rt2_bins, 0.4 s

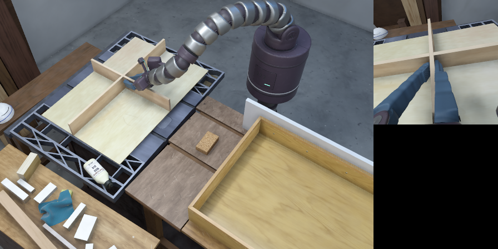R 598 -535 81, 1 -81 -58, -100 -3 2, 11. Camera 1576 565 1502, -51 -38 -78, -60 80 0

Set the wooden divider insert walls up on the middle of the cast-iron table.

0 128 128 120 127 128 128 255
